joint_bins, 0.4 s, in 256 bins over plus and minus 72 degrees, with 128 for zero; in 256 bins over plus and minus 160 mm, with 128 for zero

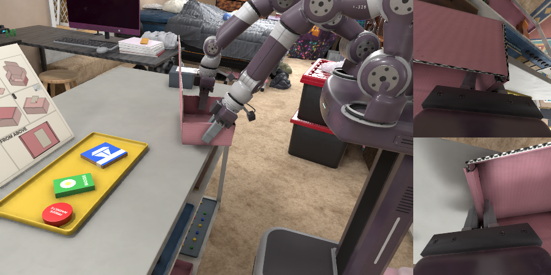R joints -14 56 9 72 1 38 -8, 561 -61 842, 8 3 -100, -37 93 0, 13. L joints -14 5 82 67 -91 17 124, 482 148 831, 48 18 -86, -38 93 -2, 26. Torso joints 695. Base. Camera 287 980 1283, 20 -86 -47, -96 -27 10

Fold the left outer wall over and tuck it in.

128 128 128 128 128 128 128 0 128 130 128 127 128 127 128 67 128 128 128 128
